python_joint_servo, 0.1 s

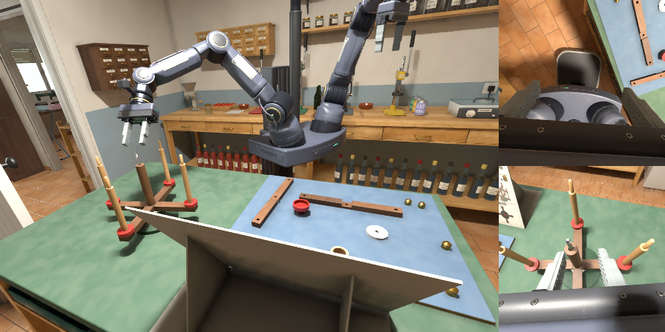R joints -22 -32 -106 77 11 48 110, 16 -766 264, 52 -46 -72, -66 -75 1, 43. L joints -46 27 2 59 -15 108 45, 377 -8 469, 0 0 -100, 0 -100 0, 110. Torso joints 593. Base. Camera 766 -880 459, -74 53 -42, 61 79 -7
right.servo_j([-0.387, -0.564, -1.857, 1.340, 0.199, 0.838, 1.922])
right.gripper.move(0.043)
left.servo_j([-0.799, 0.468, 0.035, 1.038, -0.262, 1.890, 0.782])
left.gripper.move(0.110)
torso.move(0.593)
base.move(0.000, 0.000, 0.000)

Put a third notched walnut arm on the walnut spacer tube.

right.servo_j([-0.261, -0.490, -1.726, 1.433, 0.254, 0.900, 1.868])
